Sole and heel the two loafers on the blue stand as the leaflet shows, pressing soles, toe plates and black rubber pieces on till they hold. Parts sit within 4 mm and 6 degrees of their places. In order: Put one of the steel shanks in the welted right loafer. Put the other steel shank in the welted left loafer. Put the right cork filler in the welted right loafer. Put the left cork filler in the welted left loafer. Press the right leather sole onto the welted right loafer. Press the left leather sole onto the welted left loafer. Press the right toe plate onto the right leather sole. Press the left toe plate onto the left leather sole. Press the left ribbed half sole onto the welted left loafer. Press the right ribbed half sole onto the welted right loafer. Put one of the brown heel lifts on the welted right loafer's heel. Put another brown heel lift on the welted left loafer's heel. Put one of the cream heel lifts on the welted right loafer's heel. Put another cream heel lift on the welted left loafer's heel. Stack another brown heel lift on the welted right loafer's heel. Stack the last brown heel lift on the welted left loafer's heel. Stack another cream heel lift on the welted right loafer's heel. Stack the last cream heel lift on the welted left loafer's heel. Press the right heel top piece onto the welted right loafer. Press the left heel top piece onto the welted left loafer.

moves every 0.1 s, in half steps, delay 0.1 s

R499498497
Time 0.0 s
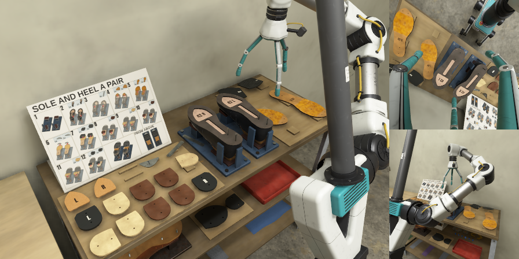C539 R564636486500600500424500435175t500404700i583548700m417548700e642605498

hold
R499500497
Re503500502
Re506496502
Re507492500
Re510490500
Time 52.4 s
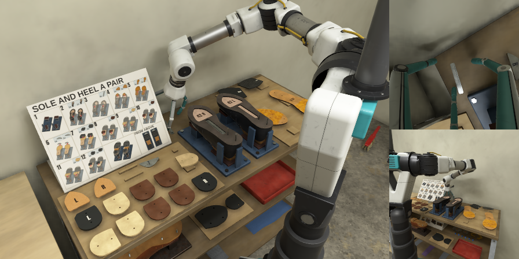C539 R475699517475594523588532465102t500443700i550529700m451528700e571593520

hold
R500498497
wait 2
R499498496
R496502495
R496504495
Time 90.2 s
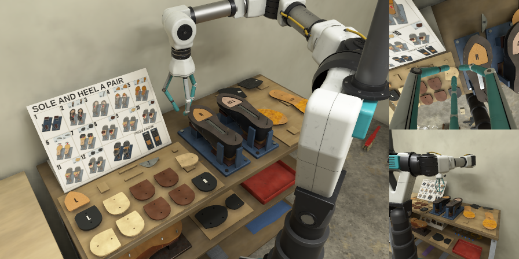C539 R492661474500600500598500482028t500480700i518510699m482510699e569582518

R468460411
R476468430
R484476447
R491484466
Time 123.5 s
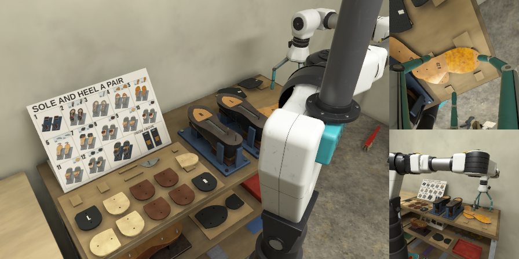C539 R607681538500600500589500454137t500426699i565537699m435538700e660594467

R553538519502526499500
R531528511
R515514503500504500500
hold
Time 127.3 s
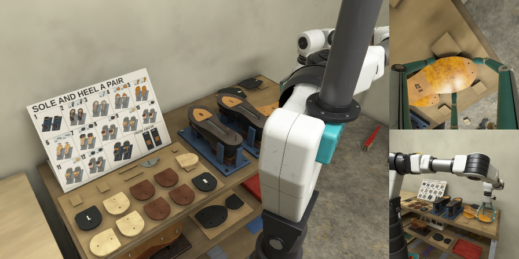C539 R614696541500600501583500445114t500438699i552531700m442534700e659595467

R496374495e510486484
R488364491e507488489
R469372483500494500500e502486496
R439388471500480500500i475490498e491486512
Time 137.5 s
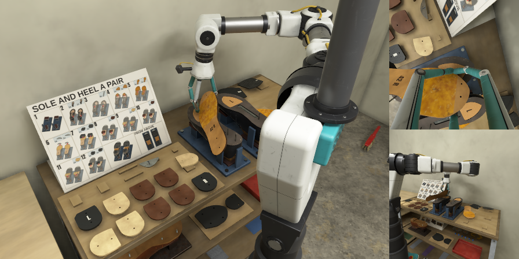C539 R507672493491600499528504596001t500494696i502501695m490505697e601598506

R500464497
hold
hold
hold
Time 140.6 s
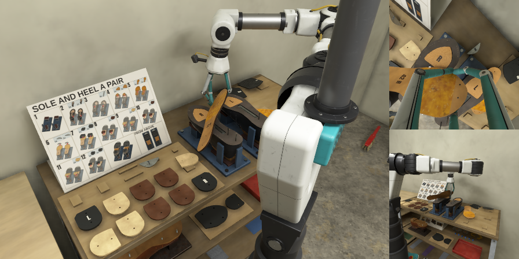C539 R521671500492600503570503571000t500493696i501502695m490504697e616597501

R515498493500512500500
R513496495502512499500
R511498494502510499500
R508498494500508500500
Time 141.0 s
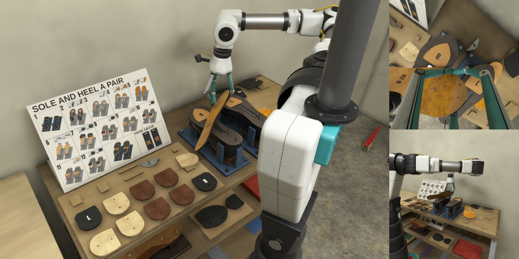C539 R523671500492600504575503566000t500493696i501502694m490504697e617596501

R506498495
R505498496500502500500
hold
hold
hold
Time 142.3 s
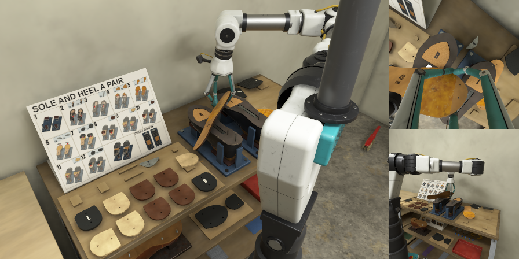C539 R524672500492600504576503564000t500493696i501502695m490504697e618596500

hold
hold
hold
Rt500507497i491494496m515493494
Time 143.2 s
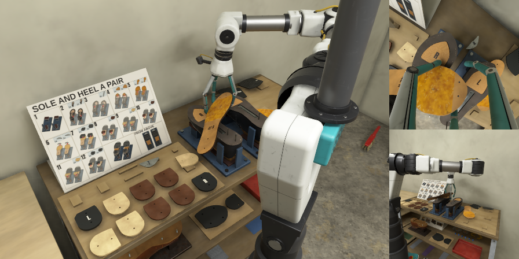C539 R524673500492600504576503564102t500439706i547527707m451529706e618597500

Rt500486496m488506496
Ri504502499
Rt500499500
hold
hold
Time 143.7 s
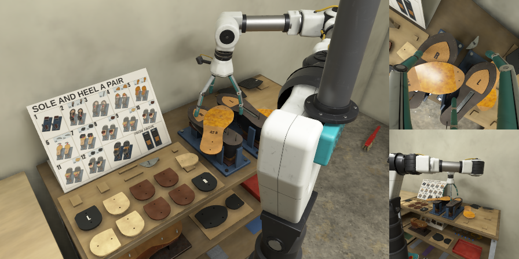C539 R524673500492600504576503564175t500404700i583548700m416548699e618596500

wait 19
R487486503t500505500i496498500m505498500
R472478509499500498500
R446478519498498494500t500504500i496498500m505498500
R425488528497494492500t500504500i497498500m504497500e411504529
R415496534495492491500t500504500i496498500
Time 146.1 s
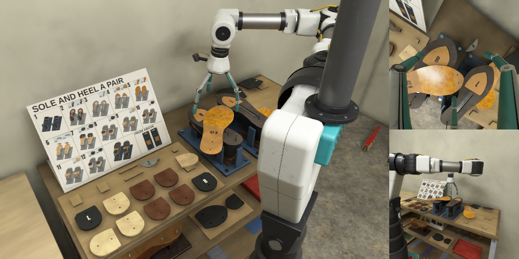C539 R520671501493600503576503565170t500409700i579546700m422546699e613597502

R413502535495492491500t500501500i499499500
R425508531497494492500t500506501i492495502m509495502
R436514525498496494500t500501500i499499500m501500500
R457520516t500504501i495497501m505497501
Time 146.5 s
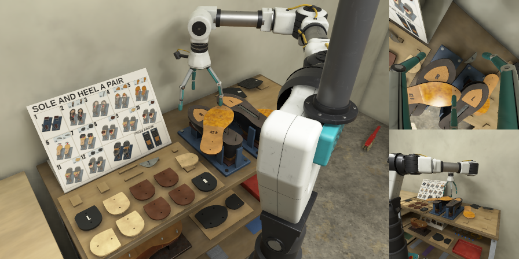C539 R506671508499600500574501568159t500413700i575543700m427542700e595598507

R473524508t500498499i503502499m496503499
R488522501
R497514500i503502499
hold
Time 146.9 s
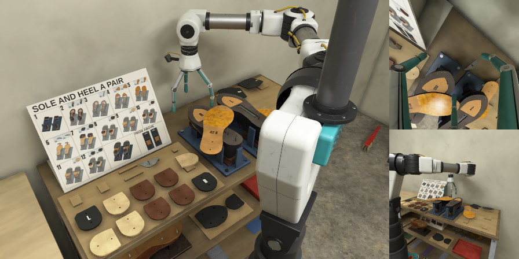C539 R500675510501600499573500568158t500414700i574543700m427543700e588600508

R500502497
hold
hold
hold
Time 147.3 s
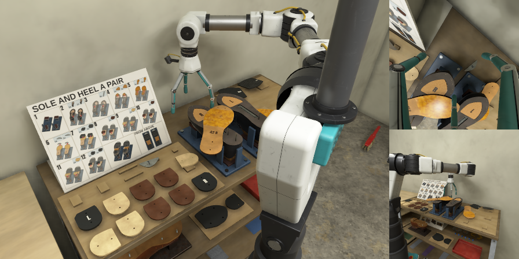C539 R500677510501600499573500568160t500413699i575543700m426543700e588600508

hold
R505496493
R508496491
R511496489
R510498487
R510498487
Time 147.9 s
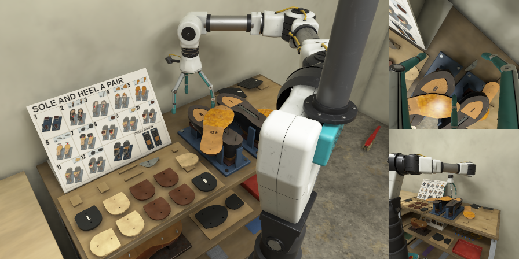C539 R501677509500600500573500568160t500413699i575543700m426544700e589600507

R510498487m498499499
R513498487
R512498486
R512498486m497500500
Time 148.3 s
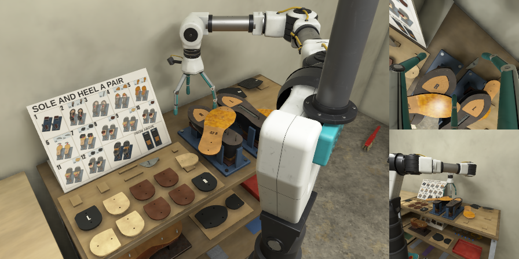C539 R503677508500600500573500569159t500413699i575543700m426543699e591600507

R510496487m498500500
R511496489
R513496487
R513498487
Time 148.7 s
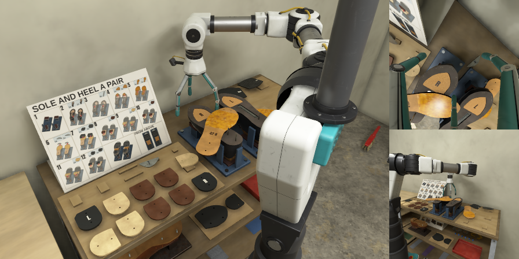C539 R504677506500600500573500569160t500413699i575543700m425543700e593600507

R510498487
R510498487m499500500
hold
hold
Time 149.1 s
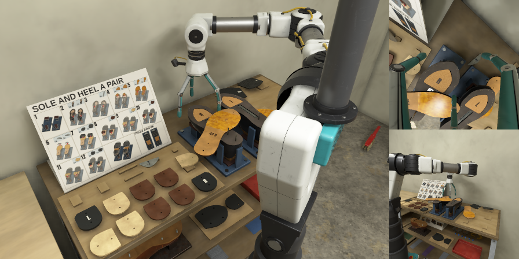C539 R506677504500600500573500569160t500413699i575543700m425543700e595600507

hold
hold
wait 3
R499476493i501500500m499500500
R499458483
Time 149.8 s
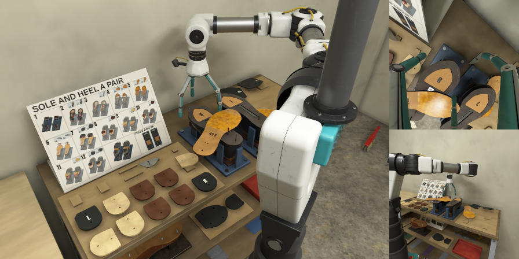C539 R507677504501600499573500568160t500413699i575543700m425543700e595600507

R502448450501494502500
R508452415500486500500
R513458386500478500500e497488500
R513462371500474500500m501500500e488486501
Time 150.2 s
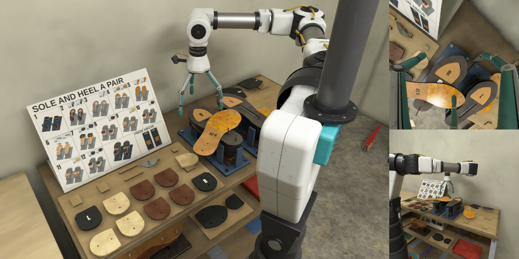C539 R507668492500600500568500573161t500413699i576543700m424543700e595598507

R515468364500472500500
R517470362499470498500
R517470365499470498500
R516470368499472498500
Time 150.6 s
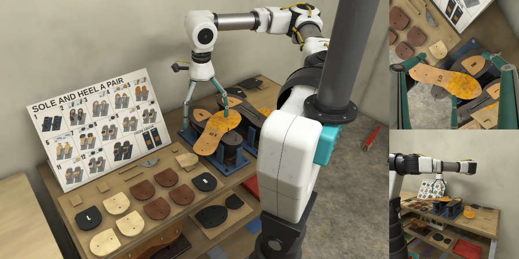C539 R510663469500600500554500584161t500413699i576543700m425543700e589596508

R514476378499476498500
R513484391499480498500
R511496413
R508506435
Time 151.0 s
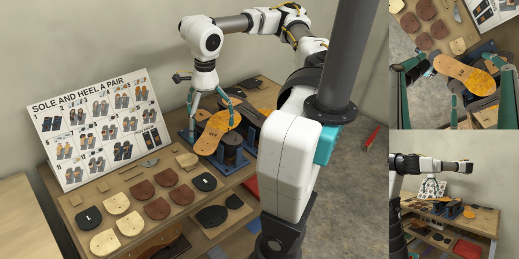C539 R512660452500600501544499590161t500413699i576543700m425543700e580596508

R505508461498498501500
R504506479
R501502492500498500500
hold
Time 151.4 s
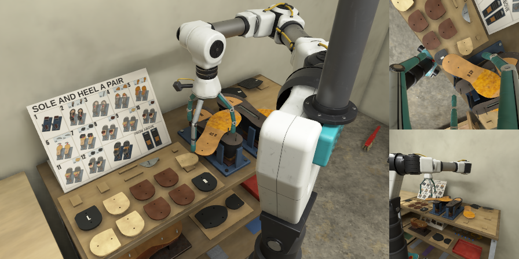C539 R513661445500600500543500590161t500413699i576543700m425543700e574596508

R500498497
hold
hold
R500508497t500506500i496498500m505497500
R500516497500498500500t500511500i491495500m509495500
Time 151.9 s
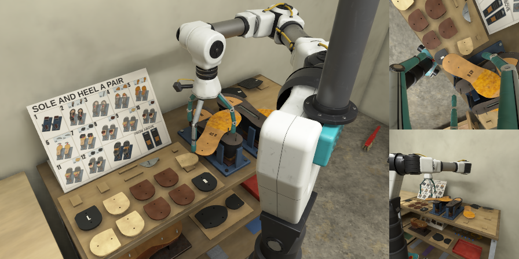C539 R513662445500600500542500591158t500415700i575543700m426542700e574597508

R502524496500496500500t500512500i491495500m510494500e517506502
R503526498500494500500t500512500i491495500m510494500
R502528496500494500500t500512500i491495500m510494500
R500528497500494500500t500512500i491495500m510494500
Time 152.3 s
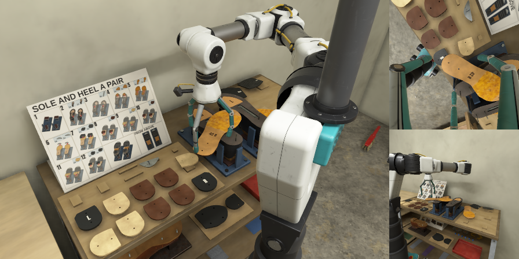C539 R513666445500600500540500592130t500430700i564537700m438535700e575597508

R500526497500494500500t500512500i491495500m510494500
R500526497500494500500t500505500i490495500m504498500
R502526496t500504500i492495500m504498500
R502526496i496498500m503498500
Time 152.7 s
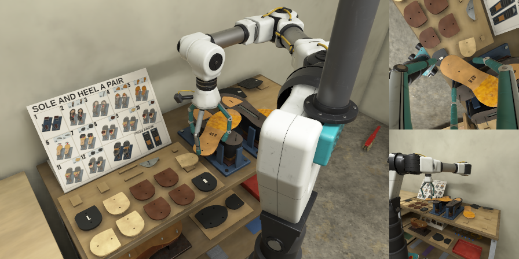C539 R513672445501600500536500593104t500442700i550529700m448530700e575600508

R500524497t500503500i498499500
R500522497t500508500i492495500m510495500
R500516497t500501500i499499500m501500500
Rt500498500
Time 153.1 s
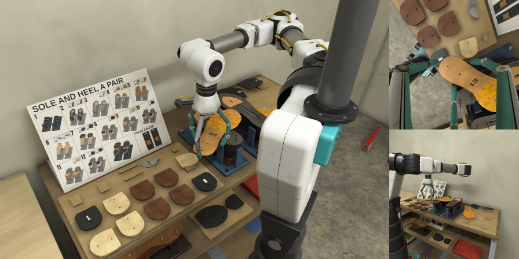C539 R513675445501600500536500593090t500449700i545526700m456526700e575602508

hold
Rt500498500
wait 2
Rt500505500i496498500m504497500
hold
Rt500505500i496498500m504497500
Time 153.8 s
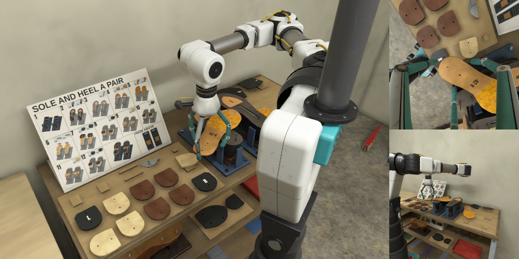C539 R513676445501600500536500593093t500447700i546526700m454527700e575602507

Rt500505500i496498500m504498500
Rt500505500i496498500m504498500
Rt500505500i496497500m504498500
Rt500500499i496497500m504498500
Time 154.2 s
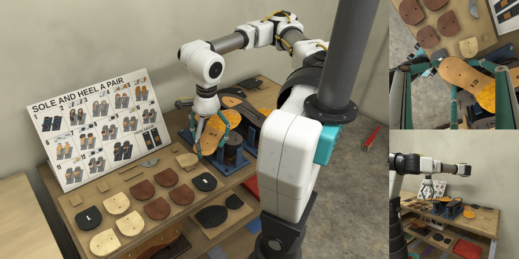C539 R513676445501600500536500593082t500452699i541523700m459523700e575602507

Rt500501500i499499500m501499500
Rt500509499i490495498m510494498
Rt500517498i480489496m520489496
Rt500522496i474485494m526486494
Rt500520497m526486495
Ri474487495
hold
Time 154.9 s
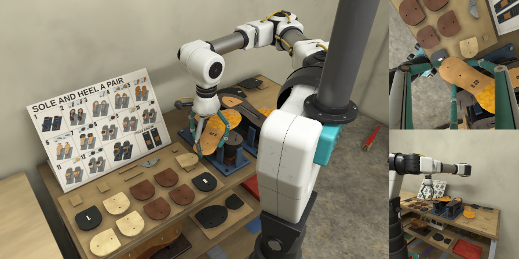C539 R513676445500600500536500593077t500456699i540522699m460522699e575602507

hold
R503474498500496500500
R506452501500488500500
R511434504500468500500
R519436508502450499500i475488495m528488495
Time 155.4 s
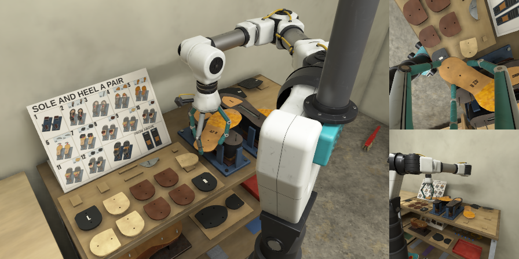C539 R514670445500600499529501596048t500463698i525515697m479512696e576600508

R531450517502438499500t500525496i483490497m515492497
R543468522502432499500t500526495i490492498e567482501
R546482523500430500500t500515498i487491497m511492498e573484496
R499498496500502500500t500490505i508504505m490505506e504502499
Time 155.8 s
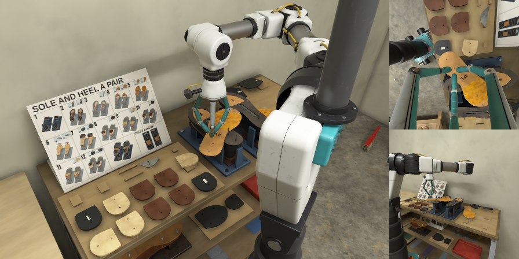C539 R519664449500600500496500600009t500488694i510506694m493504693e582597508

Rt500492506i506503506m492504507
Rt500496504i504503505m495503505
Rt500503501i498499501
Rt500505500i495498500m504498500
